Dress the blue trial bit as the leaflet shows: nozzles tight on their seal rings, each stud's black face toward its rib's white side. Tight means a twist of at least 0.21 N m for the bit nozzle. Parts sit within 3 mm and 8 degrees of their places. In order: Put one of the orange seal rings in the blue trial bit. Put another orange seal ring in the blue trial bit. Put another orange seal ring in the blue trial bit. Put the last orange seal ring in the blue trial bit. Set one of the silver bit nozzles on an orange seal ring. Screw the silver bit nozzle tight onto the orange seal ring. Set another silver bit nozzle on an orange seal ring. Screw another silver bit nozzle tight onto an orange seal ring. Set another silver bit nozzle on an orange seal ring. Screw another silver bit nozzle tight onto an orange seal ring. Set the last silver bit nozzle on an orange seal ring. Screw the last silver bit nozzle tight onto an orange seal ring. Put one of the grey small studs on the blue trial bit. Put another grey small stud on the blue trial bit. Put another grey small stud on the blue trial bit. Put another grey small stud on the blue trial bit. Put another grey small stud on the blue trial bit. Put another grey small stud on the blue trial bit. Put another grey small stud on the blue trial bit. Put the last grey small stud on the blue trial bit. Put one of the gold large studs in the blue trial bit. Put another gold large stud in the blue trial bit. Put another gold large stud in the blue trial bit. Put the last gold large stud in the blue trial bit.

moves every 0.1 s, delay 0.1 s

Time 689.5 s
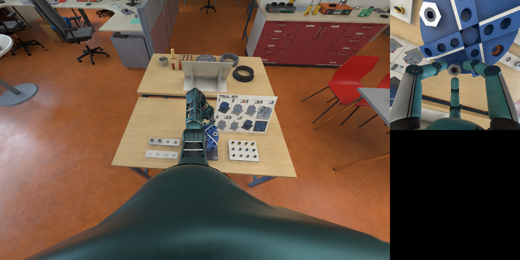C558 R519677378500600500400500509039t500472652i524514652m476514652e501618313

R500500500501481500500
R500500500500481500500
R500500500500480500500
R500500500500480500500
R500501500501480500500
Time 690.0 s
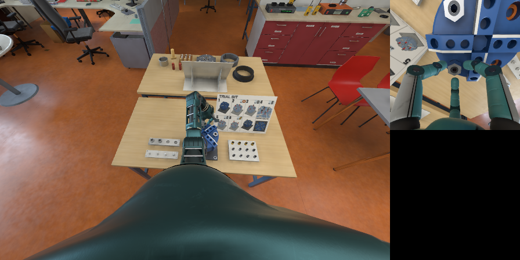C558 R519677377500600500404500474039t500472653i524514652m476514652e502624306

R500500500501481500500
R500501500500480500500
R500500501500480500500
R500501501500480500500
R500500500500481500500
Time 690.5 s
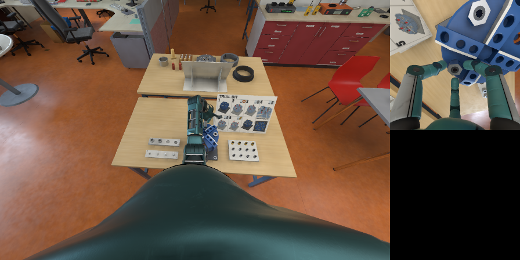C558 R519677378500600500419500442039t500472653i524514652m476514652e503629302

R501500499500481500500
R501500500501481500500
R500502499501482501500
R500503499500487501500
R500503500500491500500
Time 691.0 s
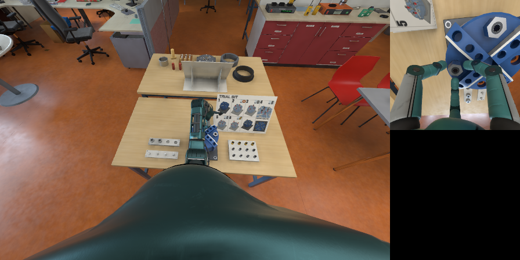C558 R519678378500600500440500420039t500472653i524514652m476514652e504631298

R500503500500495500500
R500502500500497500500
R500501500
hold
hold
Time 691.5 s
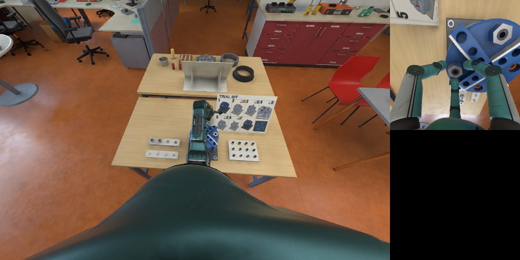C558 R519679377500600500448500415039t500472653i524514652m476514652e505632297

Rt500502500i499499500m501499500
Rt500506500i496498500m504498500
hold
Rt500506500i496498500m504498500
Rt500501500i496498500m504498500
Ri496498500m504498500
